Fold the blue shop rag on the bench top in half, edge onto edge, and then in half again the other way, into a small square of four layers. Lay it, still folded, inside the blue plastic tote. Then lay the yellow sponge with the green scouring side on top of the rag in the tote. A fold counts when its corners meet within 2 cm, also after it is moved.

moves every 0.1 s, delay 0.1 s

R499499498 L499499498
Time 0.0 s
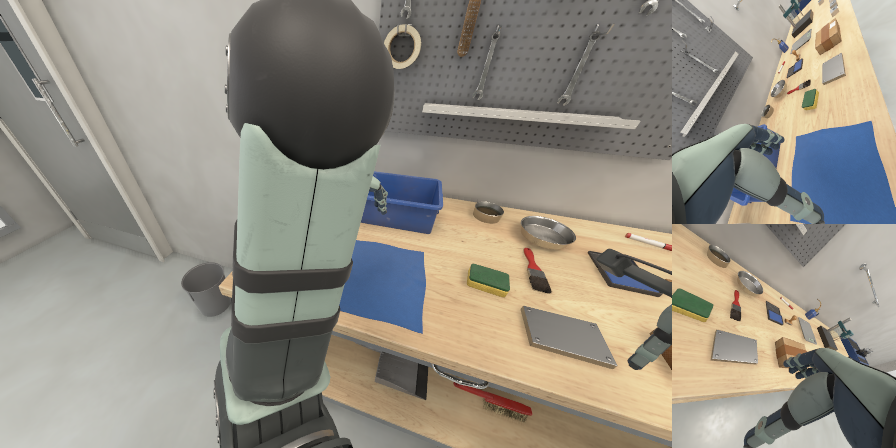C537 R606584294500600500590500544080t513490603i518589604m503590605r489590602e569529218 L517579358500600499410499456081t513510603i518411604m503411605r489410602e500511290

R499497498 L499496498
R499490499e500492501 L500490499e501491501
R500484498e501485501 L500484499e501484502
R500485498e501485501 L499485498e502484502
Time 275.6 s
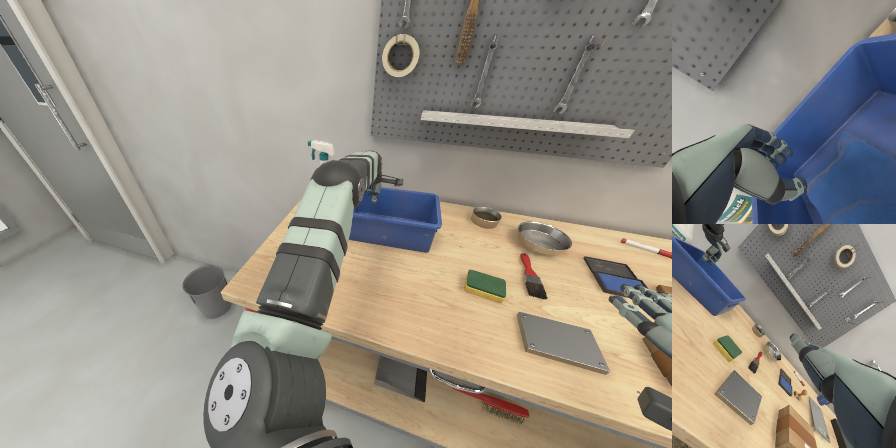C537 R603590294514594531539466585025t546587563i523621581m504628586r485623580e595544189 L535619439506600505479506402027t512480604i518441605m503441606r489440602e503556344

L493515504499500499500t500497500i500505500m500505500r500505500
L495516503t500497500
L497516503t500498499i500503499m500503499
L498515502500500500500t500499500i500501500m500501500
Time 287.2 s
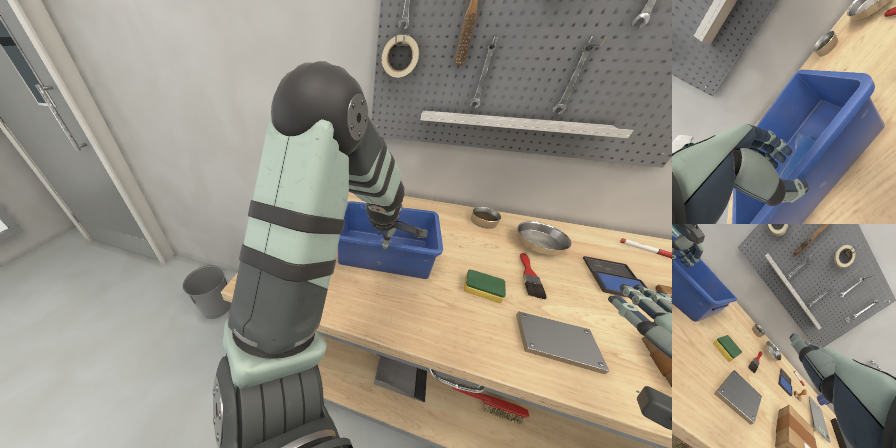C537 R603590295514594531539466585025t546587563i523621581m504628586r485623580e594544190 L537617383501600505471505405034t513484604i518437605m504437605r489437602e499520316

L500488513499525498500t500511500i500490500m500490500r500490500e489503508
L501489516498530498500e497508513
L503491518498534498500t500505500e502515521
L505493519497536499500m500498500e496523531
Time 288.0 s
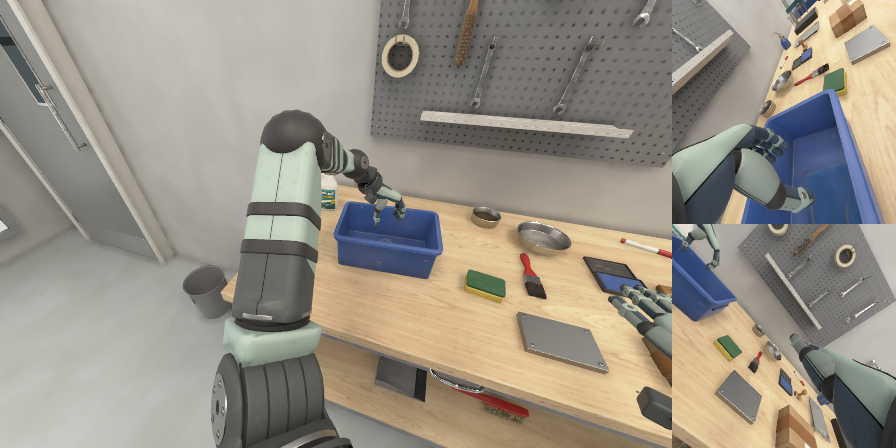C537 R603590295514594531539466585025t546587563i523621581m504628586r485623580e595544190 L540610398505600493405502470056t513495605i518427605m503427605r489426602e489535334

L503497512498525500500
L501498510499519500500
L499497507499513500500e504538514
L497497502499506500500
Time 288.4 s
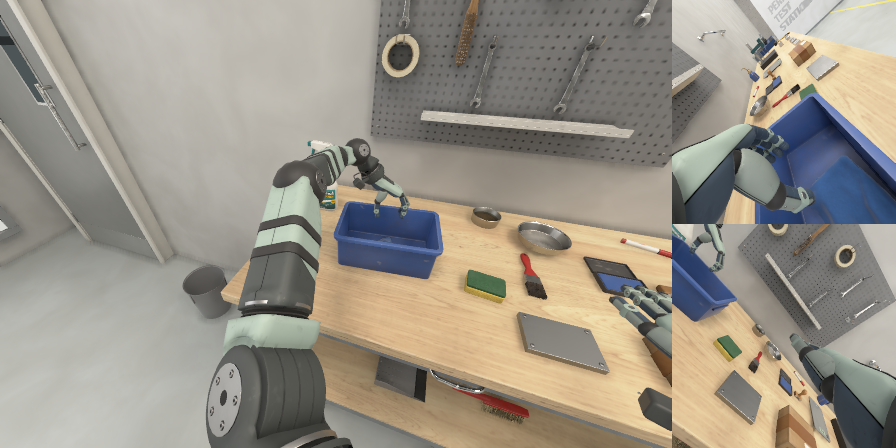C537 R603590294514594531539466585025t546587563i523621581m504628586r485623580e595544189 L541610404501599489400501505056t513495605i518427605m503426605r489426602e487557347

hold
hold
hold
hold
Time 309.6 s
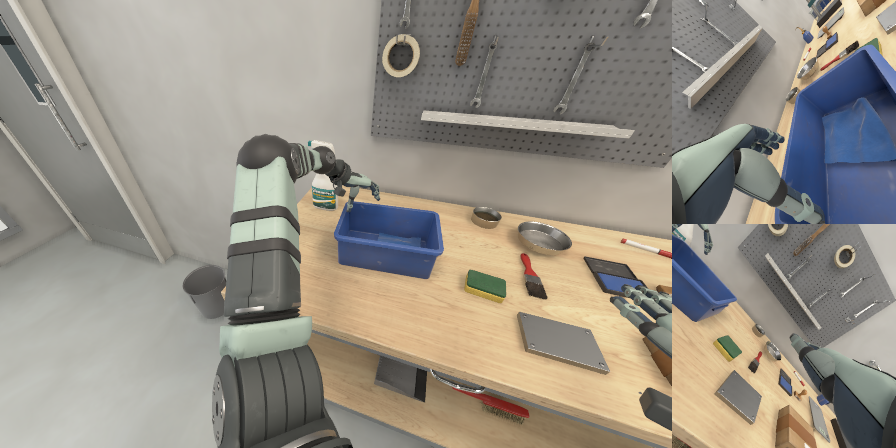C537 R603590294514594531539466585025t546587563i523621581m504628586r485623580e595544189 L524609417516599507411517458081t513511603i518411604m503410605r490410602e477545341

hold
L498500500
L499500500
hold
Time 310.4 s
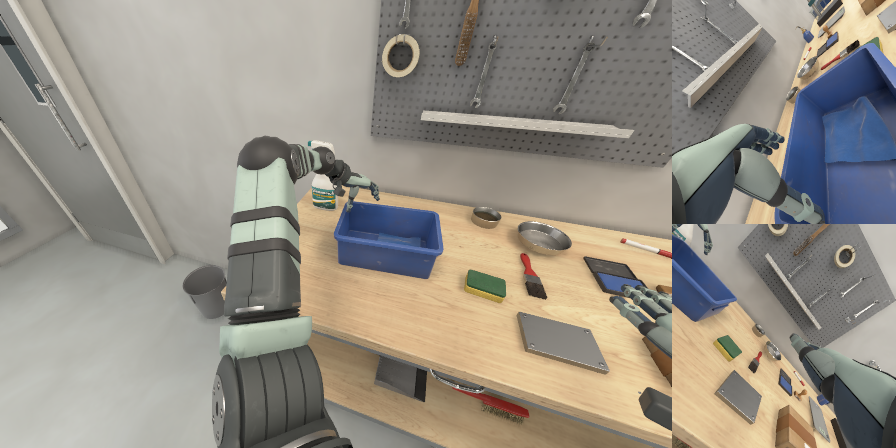C537 R603590294514594531539466585025t546587563i523621581m504628586r485623580e595544189 L523610417516599507411517458081t513511603i518411604m503410605r490410602e477545342

L505499497507506500500t500494501i500510501m500507500r500508500
L510500495510510500500t500490501i500512501m500510500r500511500
L512501494512513501500t500489501i500511500m500511500r500511500
L513502494514514501500t499489500i500511500m500511500r500511500
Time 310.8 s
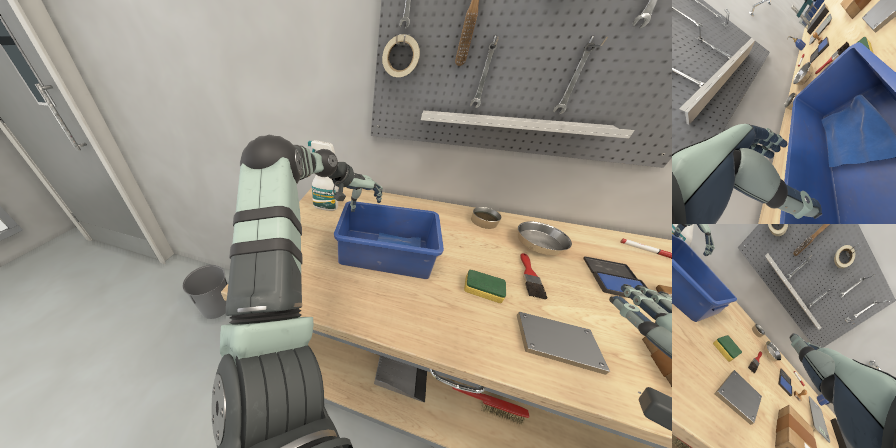C537 R603590294514594531539466585025t546587563i523621581m504628586r485623580e595544189 L527610417517597517407521470071t513503605i518422605m503418605r490419602e478545342

L515502493516515501500t499489500i500512500m500511500r500511500
L516502493517517501500t500489500i500512500m500512500r500511500
L517503493518518501500t500489500i500505500m500512500r500511500
L516503493519518500500t500490500i500505500m500507500r500505500
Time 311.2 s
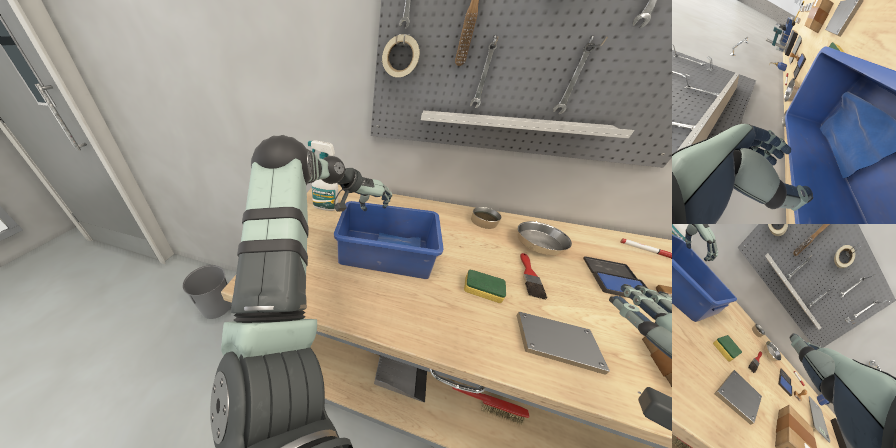C537 R603590294514594531539466585025t546587563i523621581m504628586r485623580e595544190 L534611415521591535403523500044t513491605i518436605m503432605r490433602e482545342

L517503493519519500500t500497500m500505500r500505500
L517503493519519501500t500497500m500503500
L517503493519519501500i500502500m500501500
L516503494519518501500t501493499i500504499m500502500
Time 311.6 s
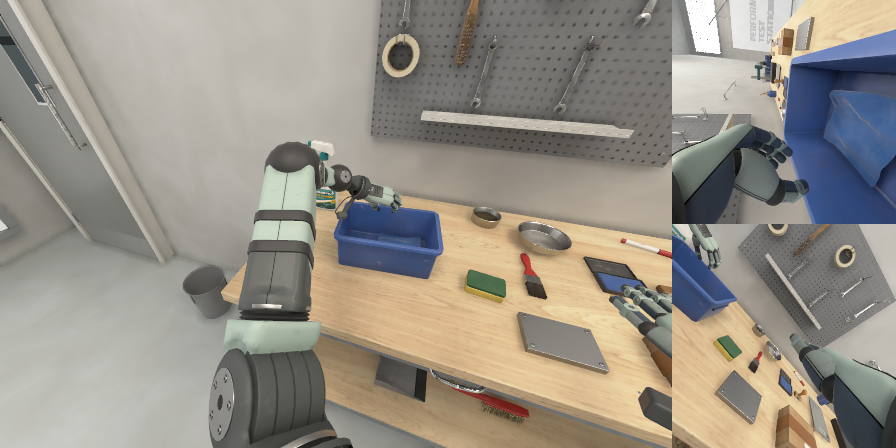C537 R603590294514594531539466585025t546587563i523621581m504628586r485623580e595544189 L542613414533579552407517533033t513484605i518439605m503438605r490439602e486548344

L515503494518517501500t500498500i500499500m500501500
L515502494517517501500i500499500
L514502495516515500500
L512502495514513500500
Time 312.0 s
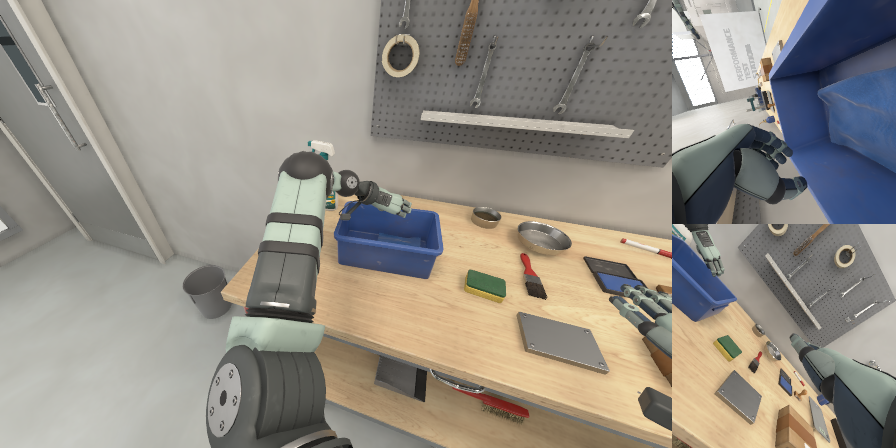C537 R603590294514594531539466585025t546587563i523621581m504628586r485623580e595544190 L549614412547564561419503559029t513482605i518440605m504440605r490439602e490553346

L510501495512512501500
L507507497508509501500
L504518498504504500500
L502528500
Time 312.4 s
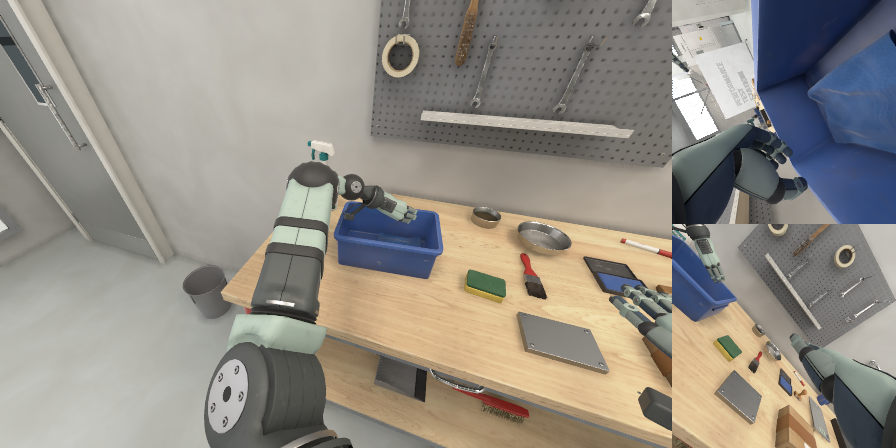C537 R603590294514594531539466585025t546587563i523621581m504628586r485623580e595544190 L554617412556555562430493571030t513482605i518440605m504440605r490439602e493558348

L501531500
L501530500
L501527499
L500523498
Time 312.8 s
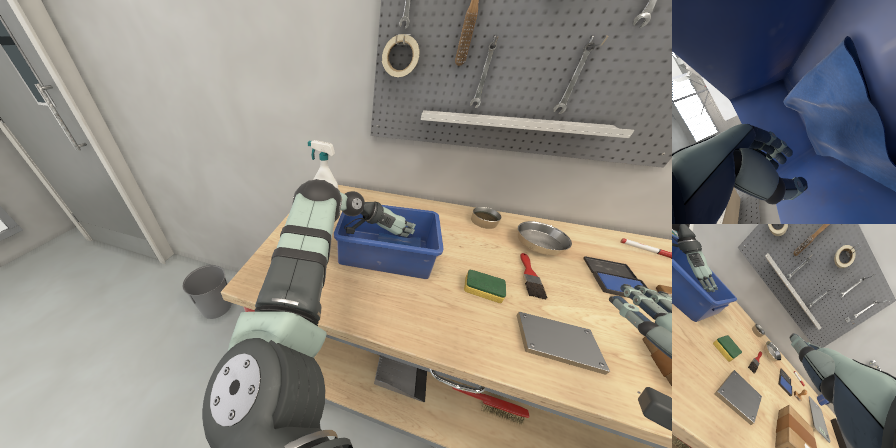C537 R603590294514594531539466585025t546587563i523621581m504628586r485623580e595544189 L555631412557554562430493571030t513482605i518440605m504440605r490439602e494567350

L501517498
L500510498
L500504498
hold
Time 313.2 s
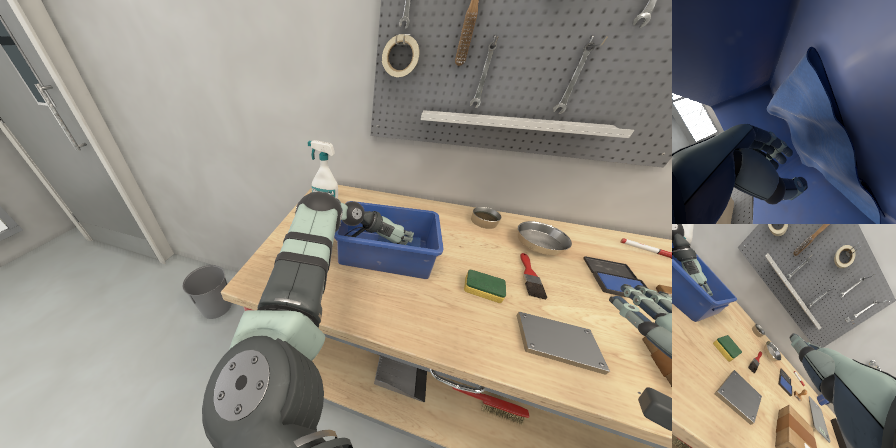C537 R603590294514594531539466585025t546587563i523621581m504628586r485623580e595544189 L555638412557554562429493570030t513482605i518440605m504440605r490439602e494574351

hold
hold
hold
hold
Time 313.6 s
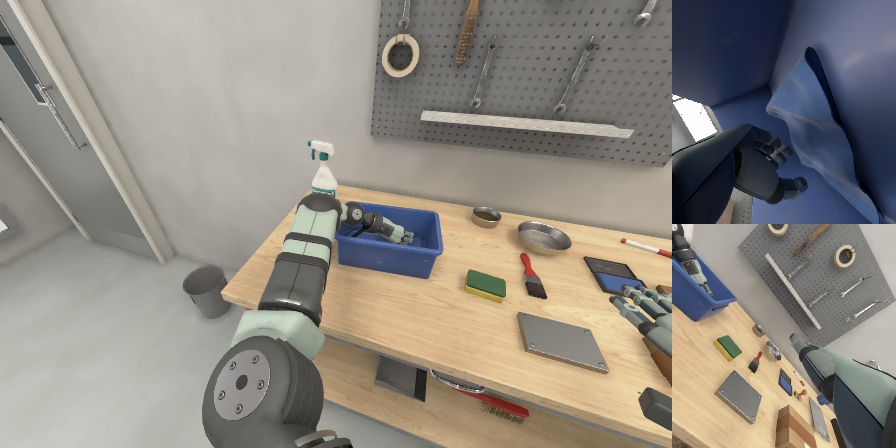C537 R603590294514594531539466585025t546587563i523621581m504628586r485623580e595544189 L555638412557554562429493570030t513482605i518440605m504440605r490439602e494575351

L500497497
hold
hold
hold
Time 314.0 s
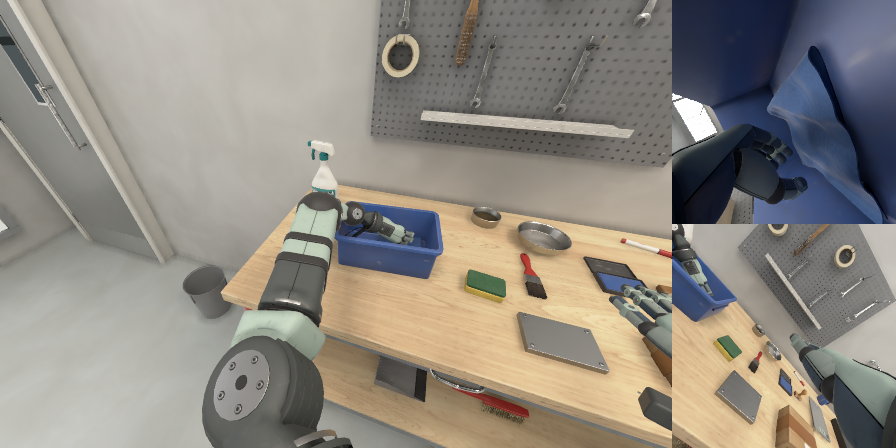C537 R603590294514594531539466585025t546587563i523621581m504628586r485623580e595544189 L555638412557554562429493571030t513482605i518440605m504440605r490439602e495574351

L499487497
L499474496
L499464494
L500458493500499500500t500502500i500498500m500498500r500498500
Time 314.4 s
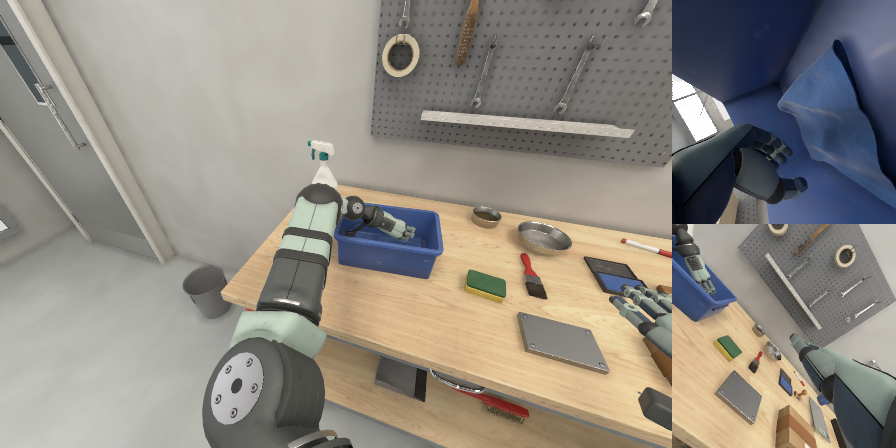C537 R603590294514594531539466585025t546587563i523621581m504628586r485623580e595544189 L555631411557554562429493571030t513482605i518440605m504440605r490439602e495569350

L503457491497496499500t500505500i500495500m500495500r500495500
L507458488494492499500t500508500i500492500m500492500r500492500e502461485
L513462484491486498500t500511500i500490500m500490500r500490500
L519468480488481497500t500512500i500488500m500489500r500489500
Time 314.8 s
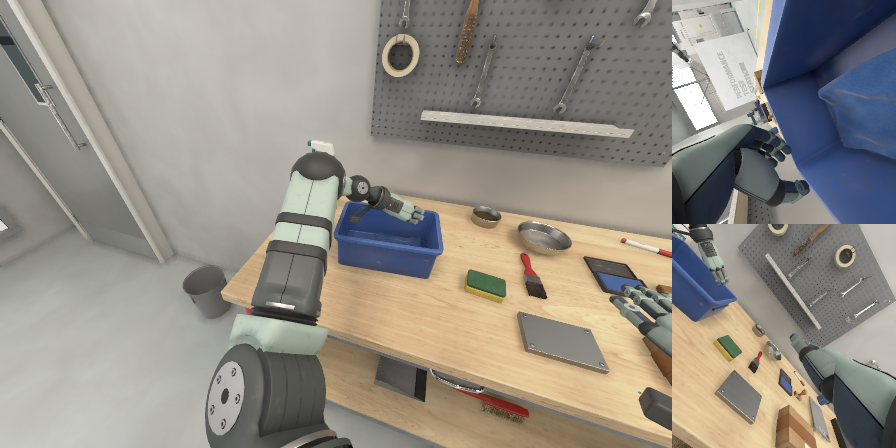C537 R603590294514594531539466585025t546587563i523621581m504628586r485623580e595544189 L558613408552557564423498564041t513487605i518434605m503434605r490434602e495552345

L526474476486477496500t500512500i500488500m500488500r500488500
L530480472484474496500t500512500i500488500m500488500r500489500
L533486470482472496500t500511500i500491500m500489500r500490500
L534491469481471495500i500493500r500493500
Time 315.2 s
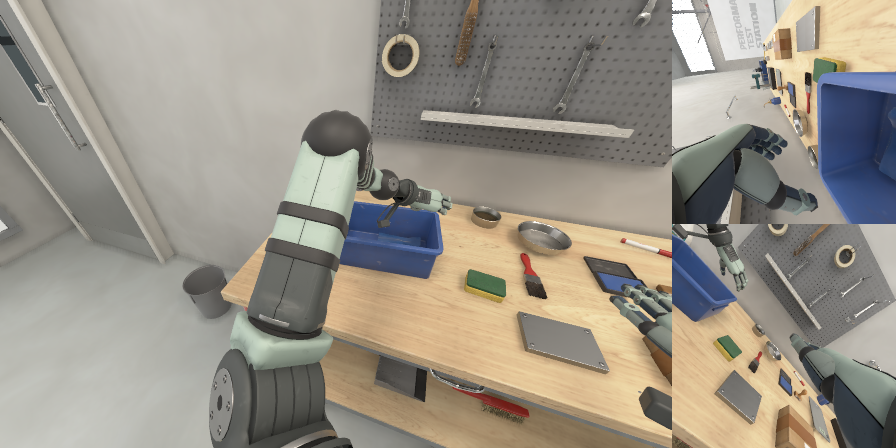C537 R603589294514594531539466585025t546587563i523621581m504628586r485623580e595544190 L569603398531570564406514530070t512502605i518419606m503420605r490420602e503534331

L535496469481471495500
L536500469480470495500
L535505471480470495500
L534508472481470495500
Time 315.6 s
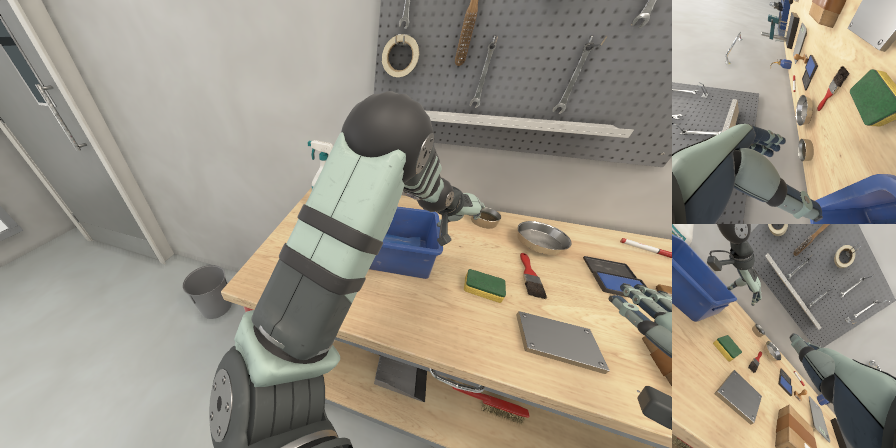C537 R603589295514594531539466585025t546587563i523621581m504628586r485623580e594544190 L584603385510586550404523481080t513507604i518414605m503415605r490414602e515526315

L531512475482471496500
L529515478482472496500
L525518481483474495500
L522521484485476496500
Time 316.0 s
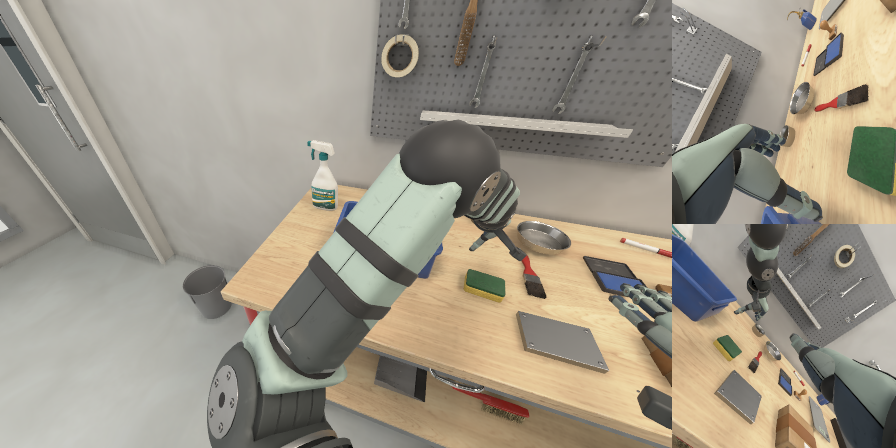C537 R603589295514594531539466585025t546587563i523621581m504628586r485623580e594544190 L597610374499596526424516438080t513507604i518414605m503415605r490414602e528530307

L517524487487479496500
L513525489488482496500
L509523492490485497500
L505520495492488498500
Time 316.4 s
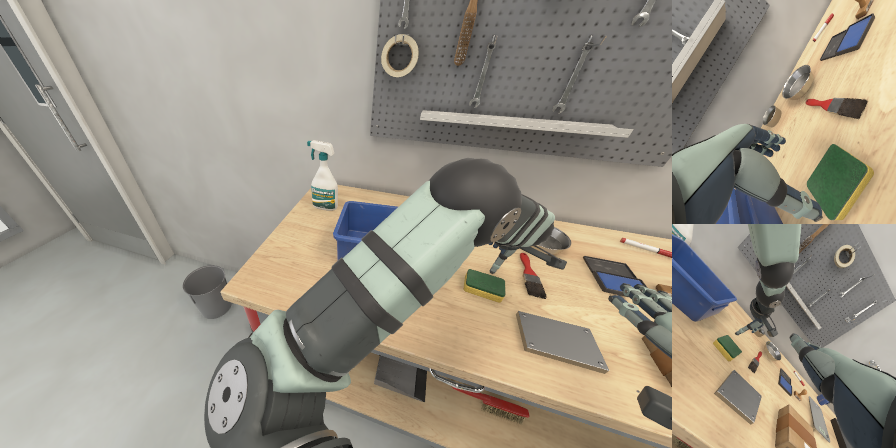C537 R603589295514594531539466585025t546587563i523621581m504628586r485623580e594544190 L605621368499600507447505415080t513507604i518414605m503415605r490414602e537539308

L502516497495492499500
L501511498
L500505499500499500500
hold
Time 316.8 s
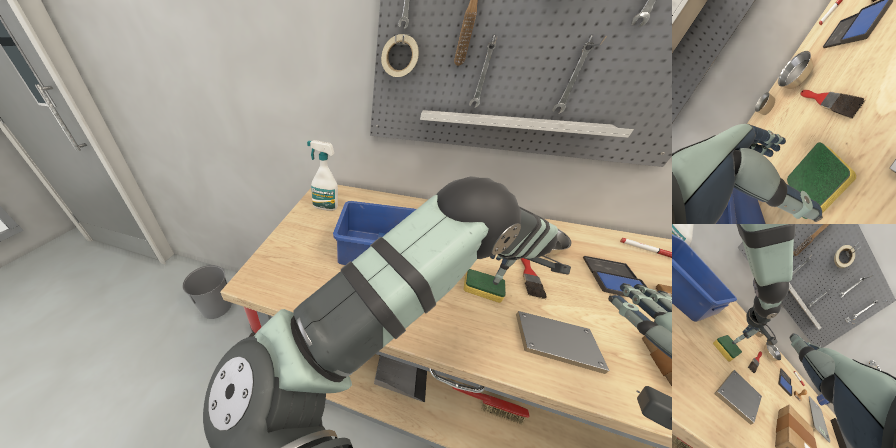C537 R603589295514594531539466585025t546587563i523621581m504628586r485623580e594544190 L606627367500600500456500410080t513507604i518414605m503415605r490414602e540545309

hold
L498499499
hold
L500507500
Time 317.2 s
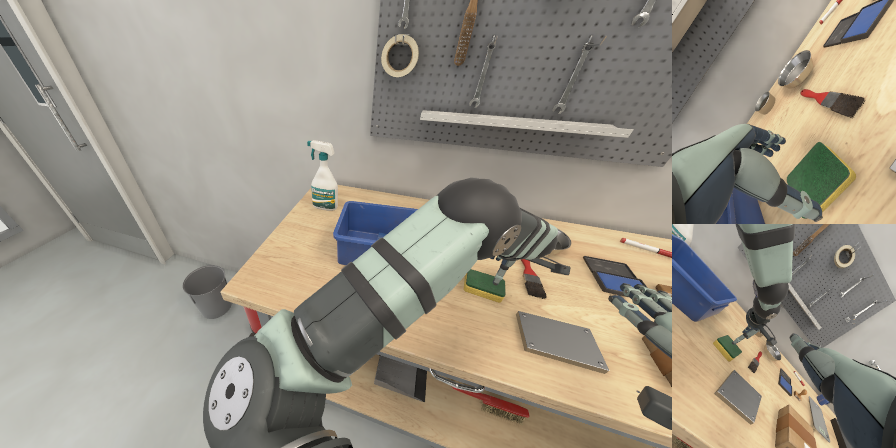C537 R603589295514594531539466585025t546587563i523621581m504628586r485623580e594544190 L606627367500600500456500410080t513507604i518414605m503415605r490414602e541546309

L501521500
L501529500
L500525500
L499520500
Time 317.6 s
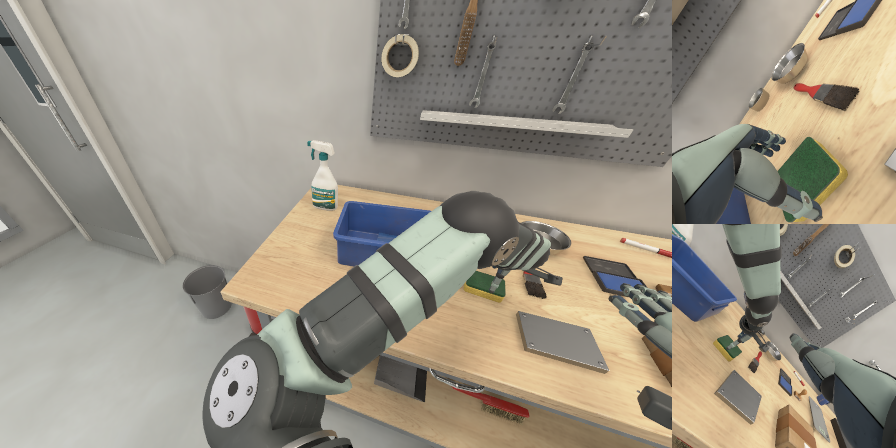C537 R603589295514594531539466585025t546587563i523621581m504628586r485623580e594544190 L607637367500600500456500410080t513507604i518414605m503415605r490414602e543551311

L499518499
L499514498
L499506499
L499501499
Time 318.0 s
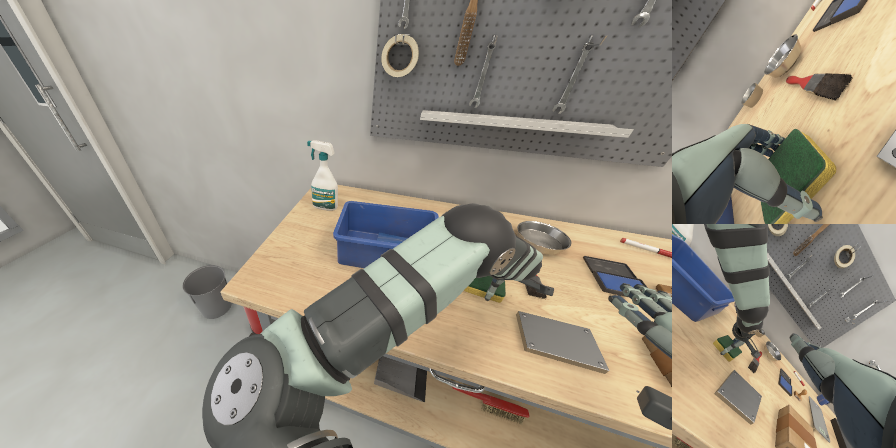C537 R603589295514594531539466585025t546587563i523621581m504628586r485623580e594544190 L607644367500600500456500410080t513507604i518414605m503415605r490414602e545556312

hold
Lt500496500i500502500m500503500r500504500
Lt500492500i500505500m500507500r500507500
Lt500489500i500508500m500510500r500510500
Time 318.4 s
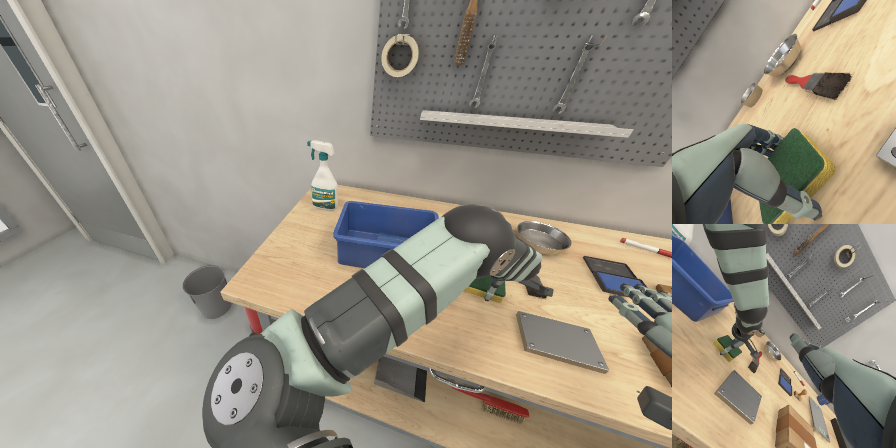C537 R603589295514594531539466585025t546587563i523621581m504628586r485623580e594544190 L607644367500600500456500410077t513505605i518416606m503416605r490416602e545556312

Lt500490500i500510500m500511500r500506500
Lt500495500i500509500m500505500r500505500
Lt500496500i500504500m500505500r500505500
Li500504500
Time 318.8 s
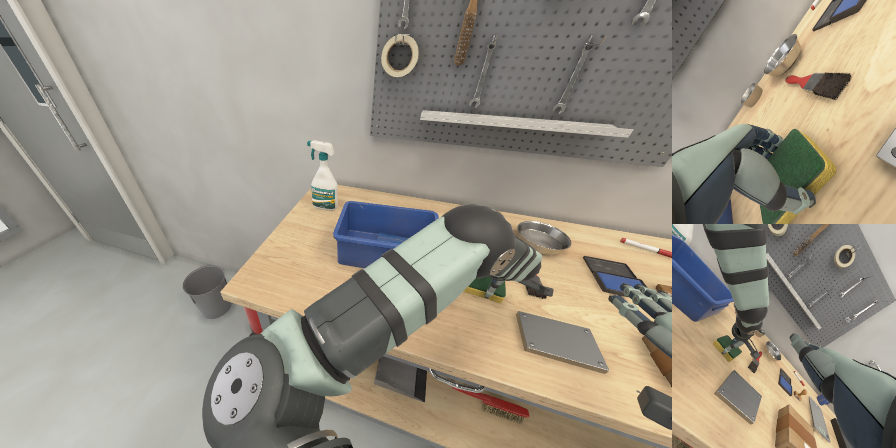C537 R603589295514594531539466585025t546587563i523621581m504628586r485623580e594544190 L607644367500600500456500410059t513497604i518425606m503425605r490425602e545556312

Lt500493500i500501500m500501500r500505500
Lt500487500i499505500m500503500
Lt500482499i499507500m500504499
L499494499i500508500m500505499r500503500
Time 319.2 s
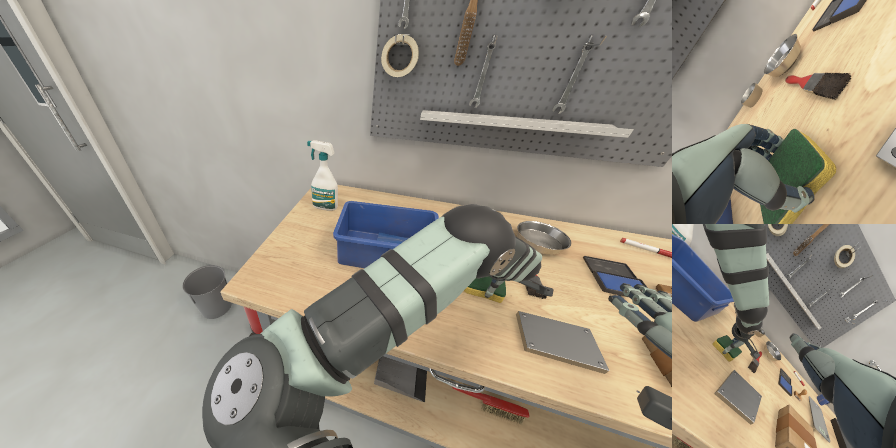C537 R603589295514594531539466585025t546587563i523621581m504628586r485623580e594544190 L607644367500600500456500410053t513492605i518427606m503427605r490428602e545556312

L499486499t500487499i500508500m500505500r500505500
L497474500t500492499i500506500r500506500
L495463501t500494499m500504500r500506500
L494454503t500496500i500503500r500506500
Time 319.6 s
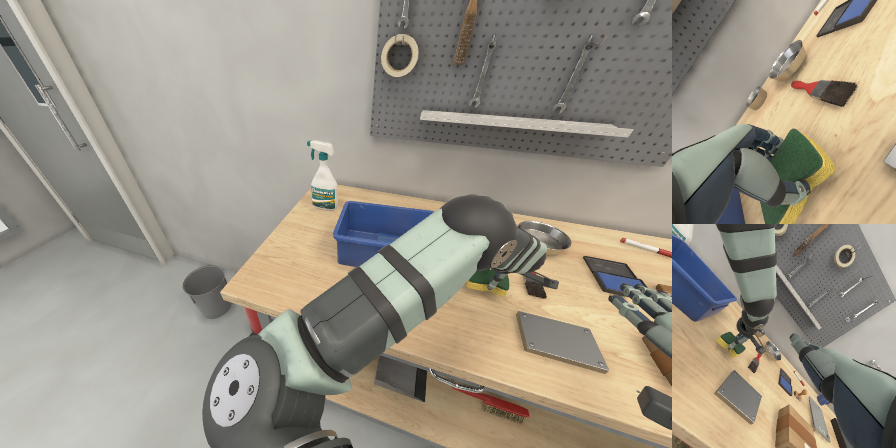C537 R603590295514594531539466585025t546587563i523621581m504628586r485623580e594544190 L606636367500600500456500410044t513487605i517430606m503430605r490431602e543552311

L492452503t500497500
L490453505t499497500i500502500
L485456509t499497500i500501500m500501500
L478462515500499500500
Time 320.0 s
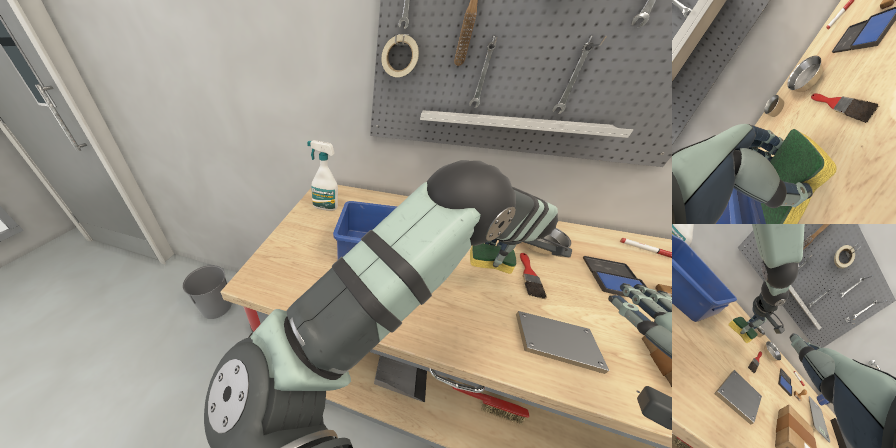C537 R603589295514594531539466585025t546587563i523621581m504628586r485623580e594544190 L603616370500600501456500410047t514490605i517430606m503432605r490434602e537541309

L469473521500496500500t499496500
L464484525500495500500t499496500
L461493527500495500500
L460497528500495500500
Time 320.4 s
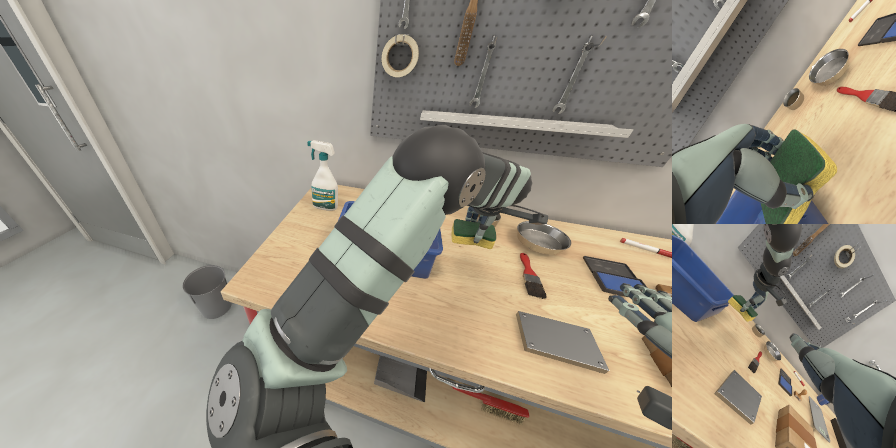C537 R603589295514594531539466585025t546587563i523621581m504628586r485623580e594544190 L590605380500600500461500408049t513492605i517430606m503431605r490434602e528533312

L460499528500495500500
L460499528500495500500i500501500
L460498527500495500500
L460498527500495501500
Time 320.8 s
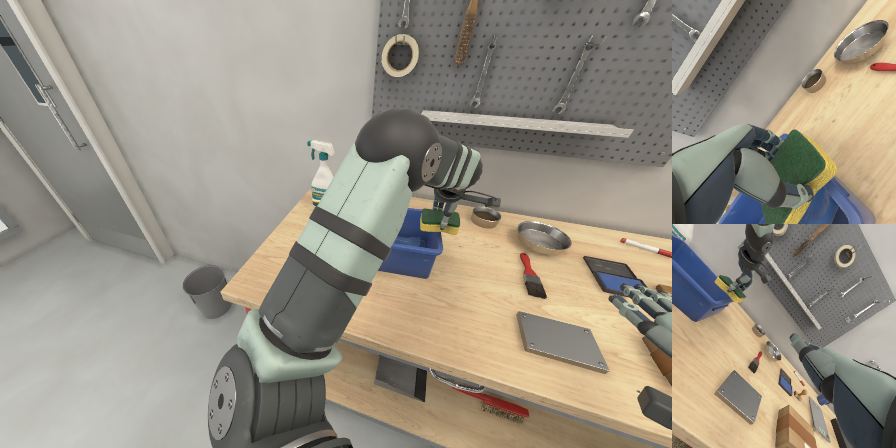C537 R603589295514594531539466585025t546587563i523621581m504628586r485623580e594544190 L572605392500600500468500405049t513492605i517429606m503431605r490434602e519530318

L460498527500495501500t499496500
L470498521500496500500
L485498509
hold
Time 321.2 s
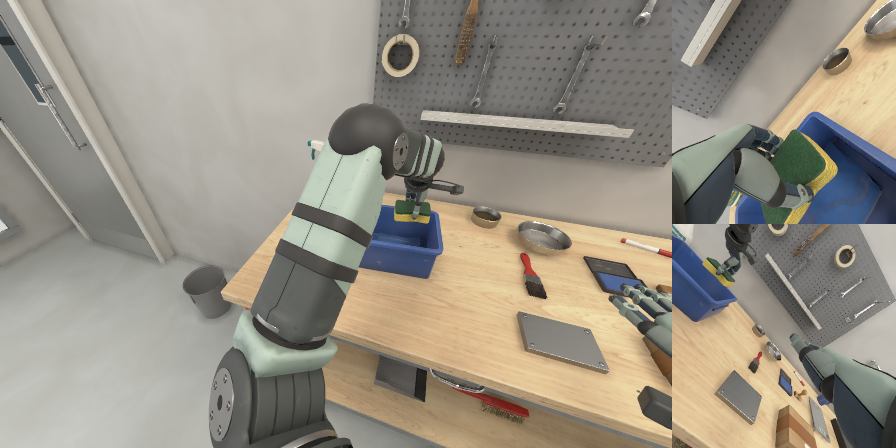C537 R603589295514594531539466585025t546587563i523621581m504628586r485623580e595544190 L558605403500600500474500403050t513493605i517429606m503431605r490434602e512530323

hold
Lt499494500
Li500502500
L499500499
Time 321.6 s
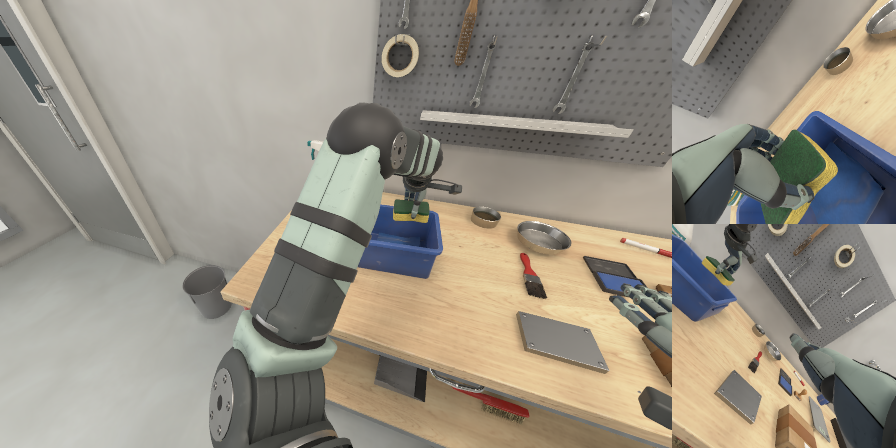C537 R603590295514594531539466585025t546587563i523621581m504628586r485623580e594544190 L558605403500600500474500403050t513493605i517429606m503431605r490434602e511530324

L496508501
L490524506
L488536507
L492539505
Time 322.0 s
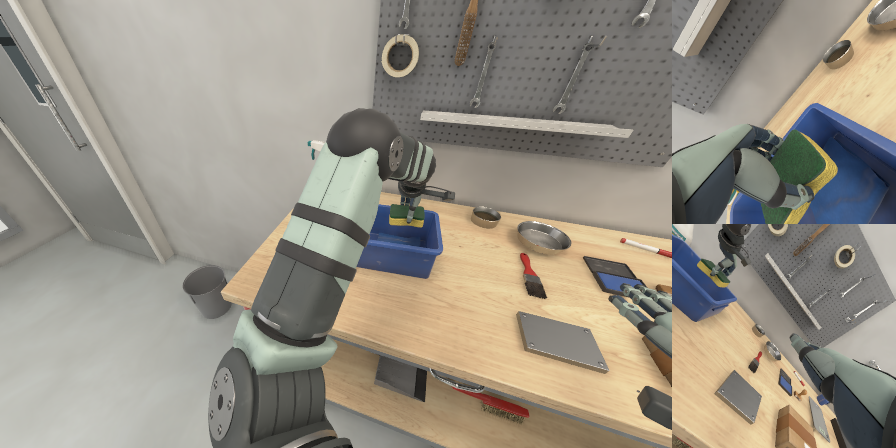C537 R603589295514594531539466585025t546587563i523621581m504628586r485623580e594544190 L555612405500600500474500403050t513493605i517429606m503431605r490434602e511532326

L496537502
L498537499
L500534497
L500530498
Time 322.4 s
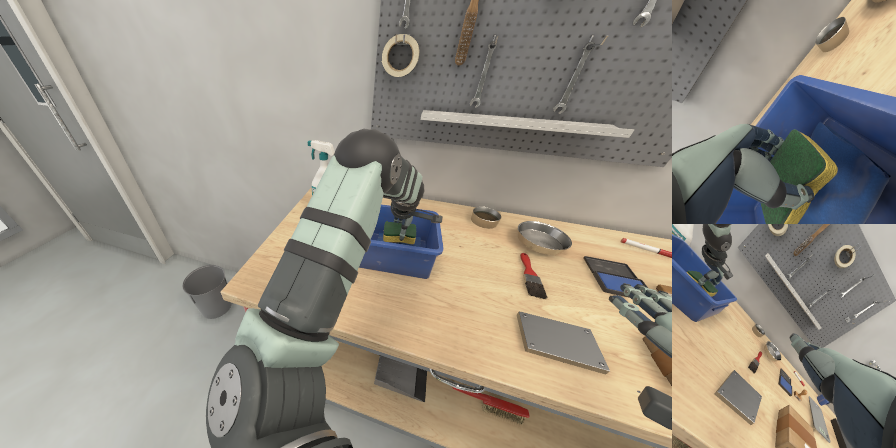C537 R603589294514594531539466585025t546587563i523621581m504628586r485623580e594544190 L554629406500600500474499403050t513493605i517429606m503431605r490434602e513540331

L499525499
L499519499
L500512499
L500505498
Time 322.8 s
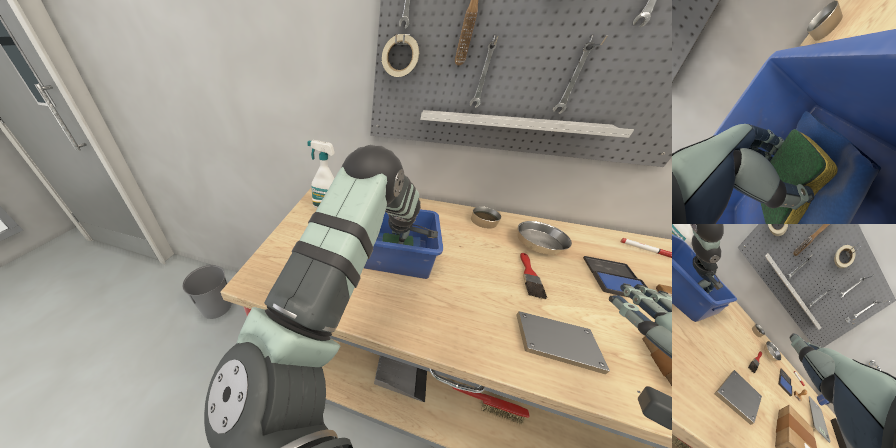C537 R603589294514594531539466585025t546587563i523621581m504628586r485623580e594544190 L554640406500600500474500403050t513493605i517429606m503431605r490434602e515546335

hold
hold
hold
hold
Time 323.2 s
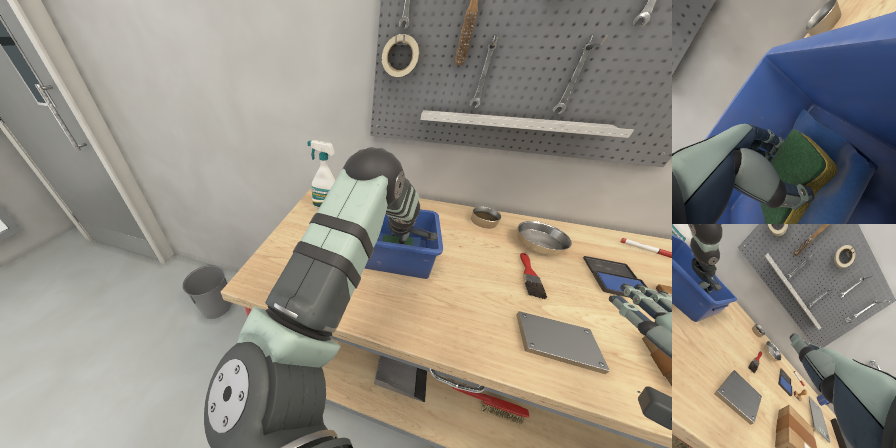C537 R603589294514594531539466585025t546587563i523621581m504628586r485623580e594544190 L554641406500600500474500403050t513493605i517429606m503431605r490434602e516547335

hold
L499499500
hold
hold
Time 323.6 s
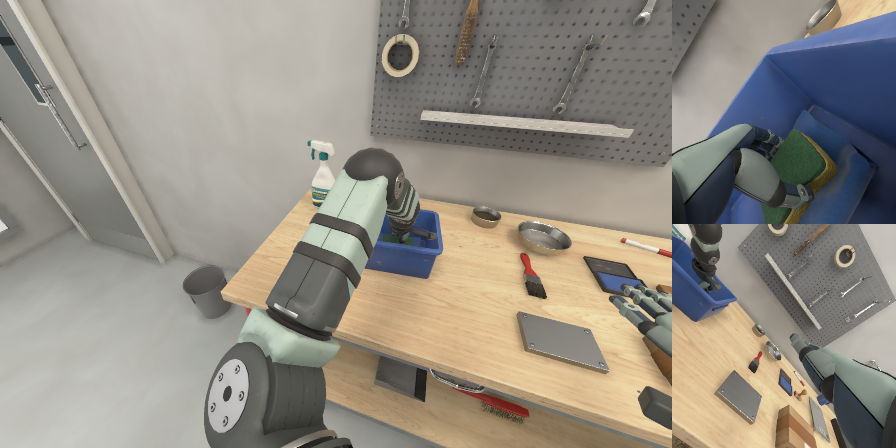C537 R603589294514594531539466585025t546587563i523621581m504628586r485623580e594544190 L554641406500600500474500403050t513493605i517429606m503431605r490434602e516547335

hold
Lt499495500i500501500m501500500r500501500
Lt499501500i500497500m500496500r500495500
Lt499507500i500492500m500490500r500488500
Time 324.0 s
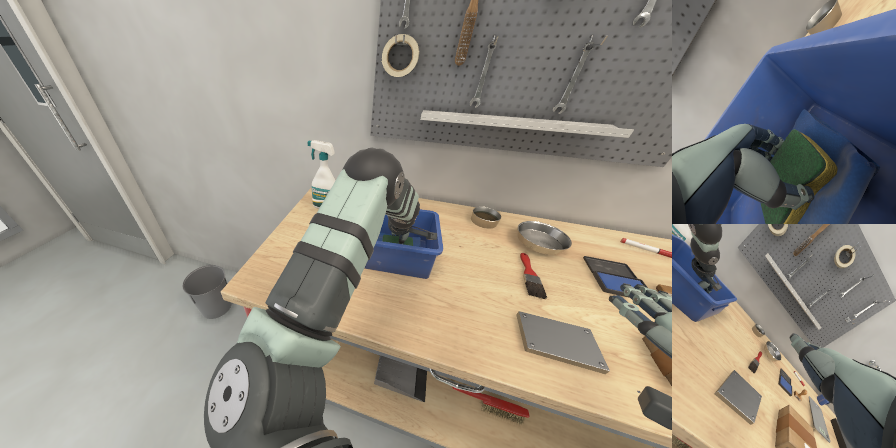C537 R603589294514594531539466585025t546587563i523621581m504628586r485623580e594544190 L554641406500600500474500403050t513493605i517429606m504431605r490433603e516547335

Lt499509500i500491500m500489500r500487499
Lt500508499i500493499m500491499r500489499
Lt500504499m500496499r500495499
L499490498i500499500m500499500r500498500
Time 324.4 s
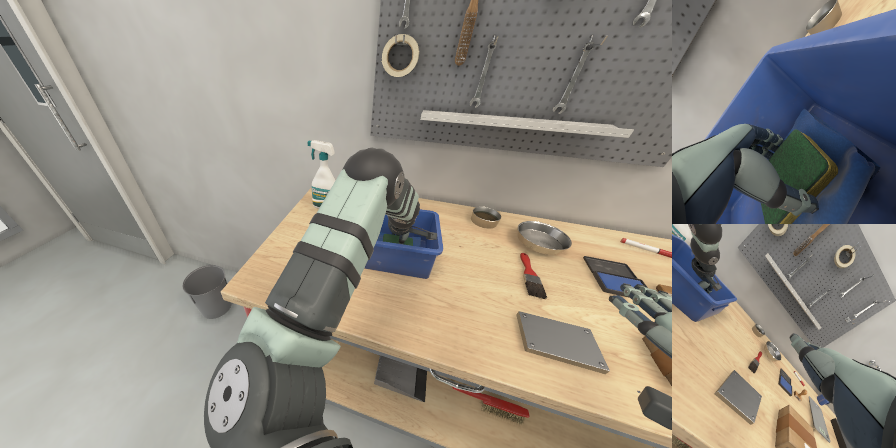C537 R603589294514594531539466585025t546587563i523621581m504628586r485623580e594544190 L554641406500600500474500403070t512502605i517420605m503419605r490419602e516547335

L499472497
L498459496
L496455495
L494453493
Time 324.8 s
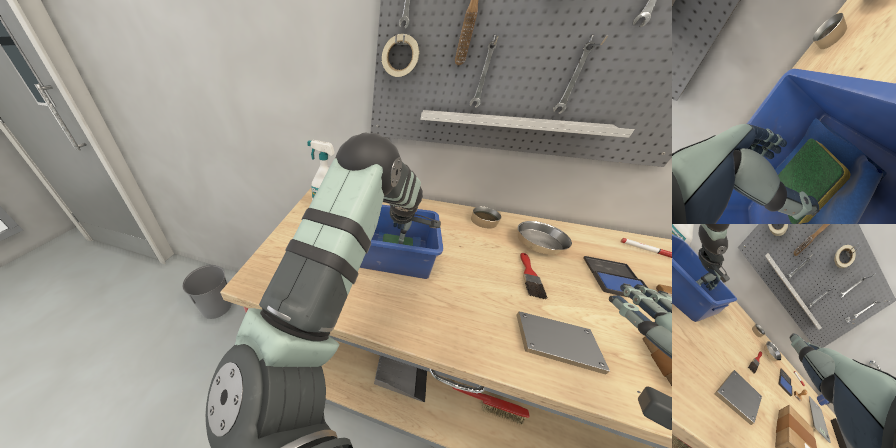C537 R603589294514594531539466585025t546587563i523621581m504628586r485623580e594544190 L553628405500600500474500403071t512503604i517419606m503419605r489418602e513541332

L492452488
L486460480501500500500t500496500i500502500m500503500r500503500
L477476468502501500500t500492500i500505500m500507500r500507500
L471490460503501499500t500489500i500508500m500510500r500510500
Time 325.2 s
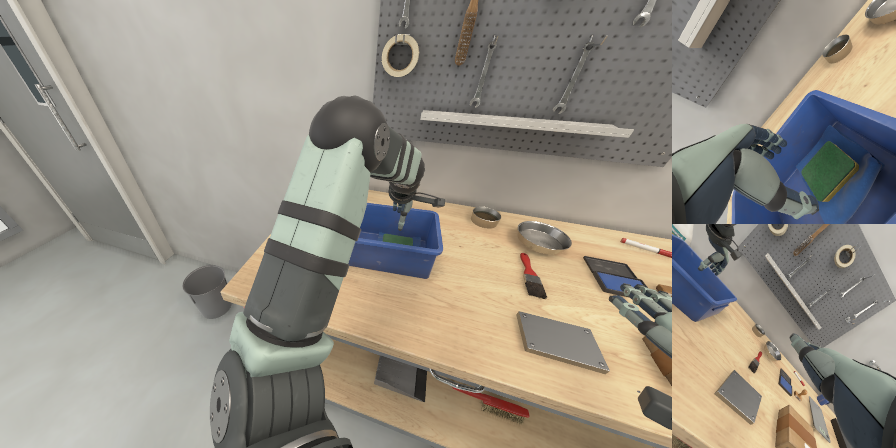C537 R603590294514594531539466585025t546587563i523621581m504628586r485623580e594544190 L548610399500600501474501403068t512501604i517420606m503420605r490420602e506529324

L469498456503500499500t500488500i500510500m500511500r500511500
L475501464503500500500t500488500i500510500m500511500r500511500
L487501482t500495500i500510500m500505500r500505500
L497501495t500497500i500504500m500505500r500505500
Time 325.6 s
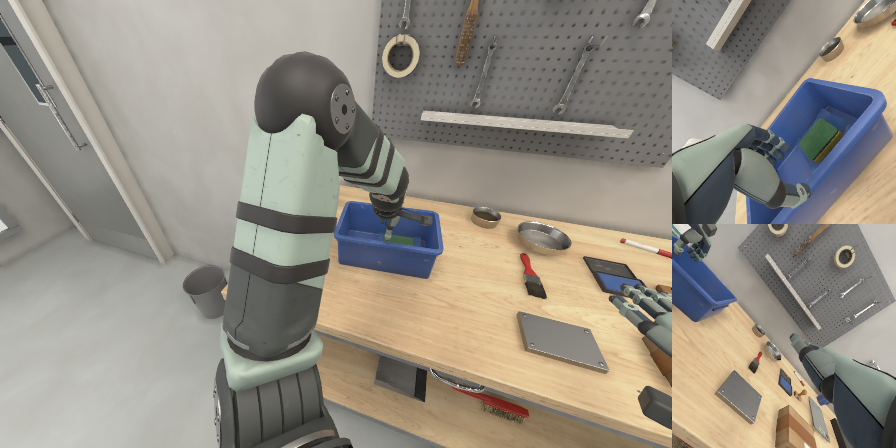C537 R603589295515594531539466585025t546587563i523621581m504628586r485623580e595544190 L538610383501600506474506404043t512487604i517431606m503433605r490433602e496518314

Lt500497500i500504500m500503500r500503500
Lt500498500m500502500r500503500
Lt500501500m500501500r500501500
Lt500501500i500502500r500501500
